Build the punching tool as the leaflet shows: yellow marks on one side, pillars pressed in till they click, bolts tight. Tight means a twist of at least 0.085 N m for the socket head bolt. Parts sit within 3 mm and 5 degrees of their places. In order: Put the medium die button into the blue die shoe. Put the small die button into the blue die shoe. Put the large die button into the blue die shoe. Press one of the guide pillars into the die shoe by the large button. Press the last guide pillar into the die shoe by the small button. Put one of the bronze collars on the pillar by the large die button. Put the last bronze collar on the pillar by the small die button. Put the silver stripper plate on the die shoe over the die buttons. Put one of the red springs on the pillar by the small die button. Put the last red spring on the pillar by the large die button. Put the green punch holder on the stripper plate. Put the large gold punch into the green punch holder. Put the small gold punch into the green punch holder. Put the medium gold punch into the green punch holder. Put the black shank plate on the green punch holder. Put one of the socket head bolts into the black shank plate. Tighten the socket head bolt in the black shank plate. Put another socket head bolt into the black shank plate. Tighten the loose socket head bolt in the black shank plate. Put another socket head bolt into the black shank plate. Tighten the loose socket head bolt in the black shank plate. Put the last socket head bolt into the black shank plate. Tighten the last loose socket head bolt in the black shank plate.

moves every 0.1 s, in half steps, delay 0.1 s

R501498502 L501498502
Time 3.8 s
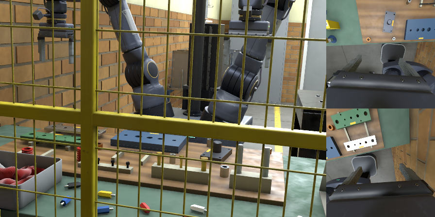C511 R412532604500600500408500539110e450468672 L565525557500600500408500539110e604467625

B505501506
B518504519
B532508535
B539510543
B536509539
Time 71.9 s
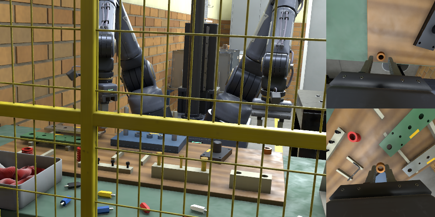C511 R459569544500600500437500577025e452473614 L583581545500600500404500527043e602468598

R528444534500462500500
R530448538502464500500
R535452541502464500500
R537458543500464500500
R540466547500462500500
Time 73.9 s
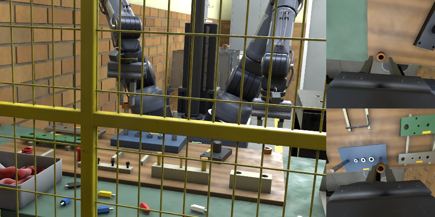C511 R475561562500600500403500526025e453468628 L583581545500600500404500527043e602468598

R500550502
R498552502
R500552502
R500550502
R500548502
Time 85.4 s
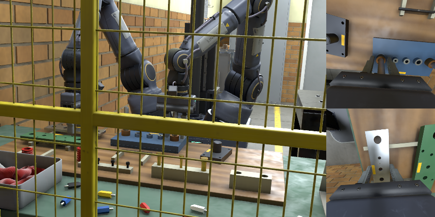C511 R433585577500600500474500404052e442472633 L513581551500600500404500527037e571474576

R502464500 L502468502
R508432497 L502438502
R520404497 L503416504
R537394490 L503410504
R552398484 L502418500
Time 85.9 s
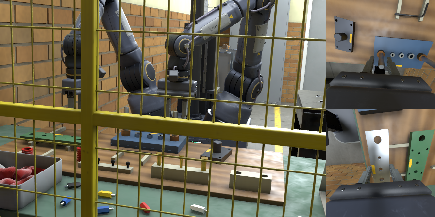C511 R436569576500600500474500404052e447468642 L514565552500600499404500527037e577470582

R569412477 L504438485
R581424473 L509458468502500500503
R590438470 L517474441
R598450469 L524482417
R600462466 L526490403500500500495
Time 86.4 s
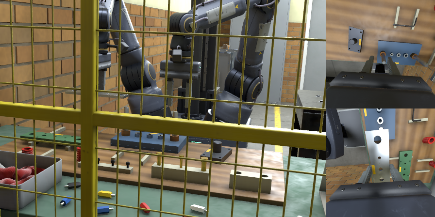C511 R454552570500600500474500404052e449467645 L516555543500600501404500527040e579470582

R604472466 L527494399498500500494
R606484465 L527500399
R608492467 L527502397498500500504
R606506467 L527506399
R600518468 L527508399
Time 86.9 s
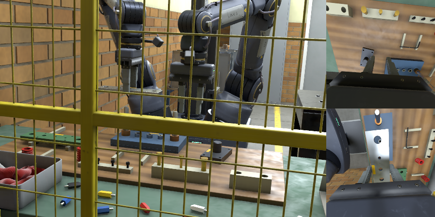C511 R483549560500600500473500404052e452468629 L523555514500600500404499527034e575478569

R577532476 L527514399
R547538487 L525518401
R520532497 L524522405
R506518501 L523526410
R500504502 L517532429
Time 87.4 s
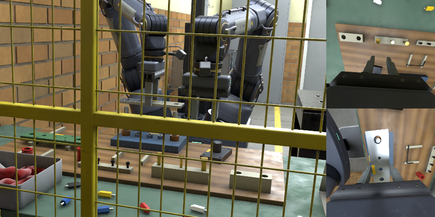C511 R495557557500600500474500404052e455470619 L529559490499600500404499527034e571489558

L513532451
R498496502 L508526472
L502516490
L500508500
hold
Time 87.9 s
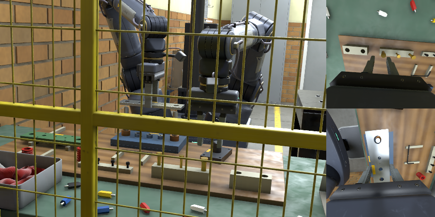C511 R495558557500600500474500404052e455470618 L531566481500600500404500527034e568499550

hold
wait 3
R499496504 L498498502
hold
hold
hold
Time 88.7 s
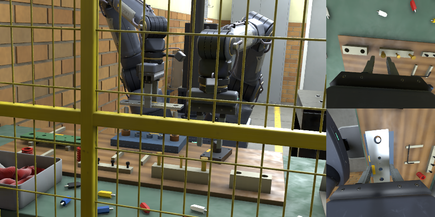C511 R494558557500600500474500404052e455470619 L531566481500600500404500527034e568499550

R500502502
R499512504
R499524504
R500530502
R500536502
R500540502e494512475
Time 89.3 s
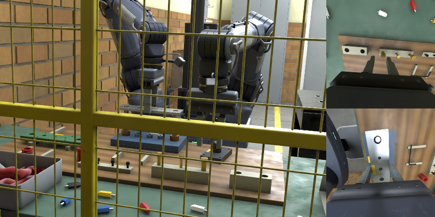C511 R494563557500600500474500404052e455471617 L531566481500600500404500527034e568499550

R500542502
R500542502
R498542502
R501538504
R501526504
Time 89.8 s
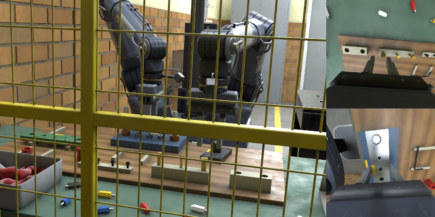C511 R494574557500600500474500404052e455474610 L531566481500600500404500527034e568499550

R500514502
hold
R500498502
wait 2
R500500502500500500514
R500500502500500500510
hold
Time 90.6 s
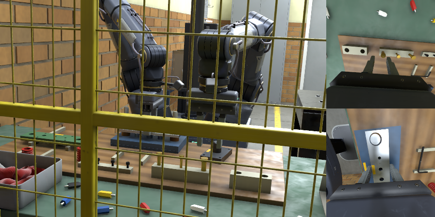C511 R494579557500600500474500404052e455475608 L531566481500600500404500527034e568499550

L500498502
hold
hold
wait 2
R500486502
R498472500500502500497
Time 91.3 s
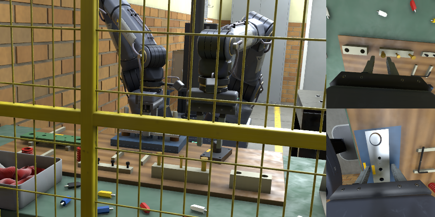C511 R494579557500600500474500404062e455475608 L531566481500600500404500527034e568499550

R489464492500514500507
R477464481500530500490
R455468460500548500494
R441474442500562500488
R429484432500570500500
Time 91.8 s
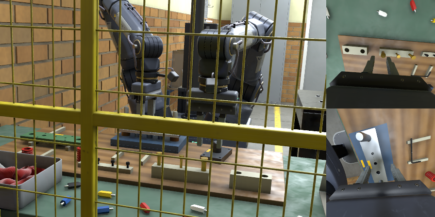C511 R489571552500600500455500411059e454474611 L531566481499600500404500527034e568499550

R424490429500574500486
R422494429500574500500
R424496429498572500500
R427502430498570502500
R426506428500572502500
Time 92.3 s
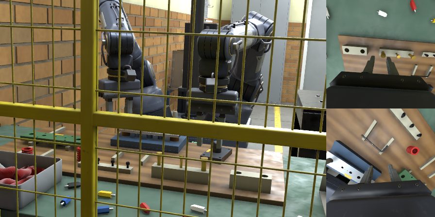C511 R469569532500600500408500460044e454479602 L531566481500600500404500527034e568499550

R424512429500574500500
R429516432498570500500
R443524446498560500500
R462526465498544500500
R481522483498524500500
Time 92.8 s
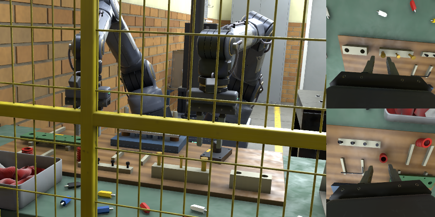C511 R453573516500600500401500515044e454488591 L531566481500600500404500527034e568499550

R493516495498510502500
R502508500
R502502502500500500500
hold
hold
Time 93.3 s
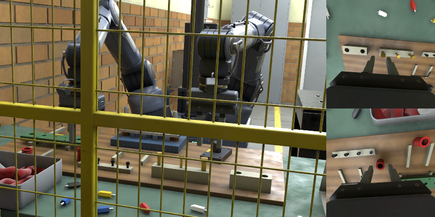C511 R450577514500600500404500526044e454491588 L531566481500600500404500527034e568499550

hold
R503504504
R503512504
R502522502
R500526502
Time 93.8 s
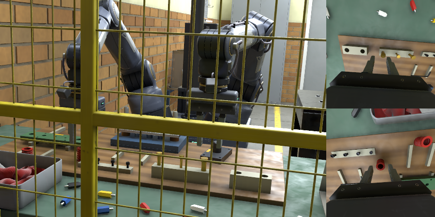C511 R450579514500600500403500526044e453491587 L531566481500600500404500527034e568499550

R500522502
R500514502
R500504502
hold
hold
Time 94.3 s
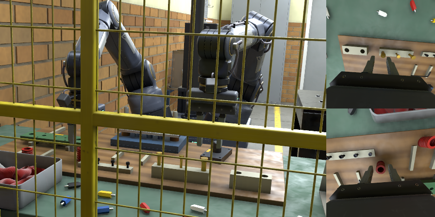C511 R450583514500600500403500526044e453493586 L531566481500600500404500527034e568499550

R500498502500500500460
R500498502500500500460
R500498502500500500460
R500498502500500500460
R500498502500500500473
hold
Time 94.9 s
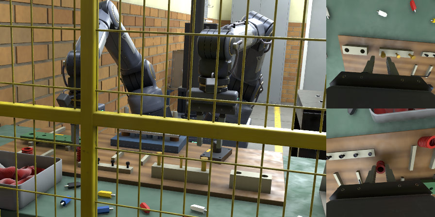C511 R450582514500600500403500526025e453493586 L531566481500600500404500527034e568499550

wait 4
R502484502
R505466503
R516438512
R532418521
R554414532
R569422542
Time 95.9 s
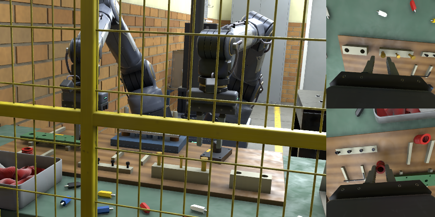C511 R453572516500600500403500526025e455488591 L531566481500600500404500527034e568499550

R578436549
R583444552
R587450555
R589458555
R591464555
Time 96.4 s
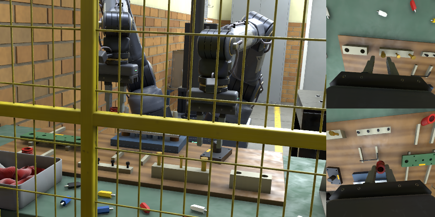C511 R475555529500600500403500526025e462474605 L531566481500600500404500527034e568499550

R594470556
R592474559
R596478560
R596486560
R590494557
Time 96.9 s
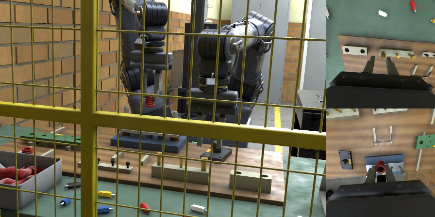C511 R497548542500600500403500526025e467470612 L531566481500600500404500527034e568499550

R574506547
R554516534
R529520518
R509516507
R500508502
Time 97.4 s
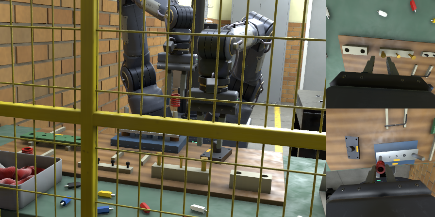C511 R513551552500600500403500526025e473468614 L531566481499600500404500527034e568499550

hold
hold
hold
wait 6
R498508502
R498518502
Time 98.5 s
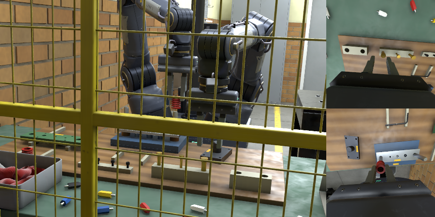C511 R513552552500600500403500526025e472468614 L531566481499600500404500527034e568499550

R498532502
R500540502
R500548502
R500550502
R498548502
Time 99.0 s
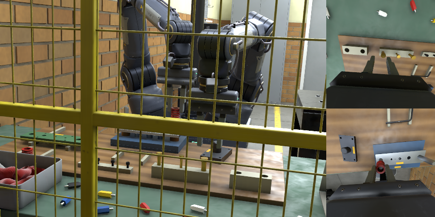C511 R513563552500600500403500526025e474470610 L531566481499600500404500527034e568499550

R498546502
R500534502
R500522502
R500510502
hold
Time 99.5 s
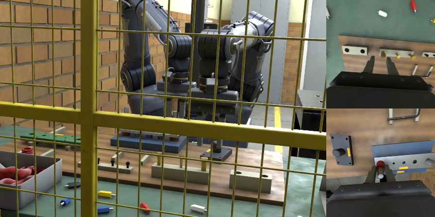C511 R513571552500600500403500526025e475471607 L531566481499600500404500527034e568499550

hold
R498500502500500500515
R498500502500500500512
hold
hold
R500500502
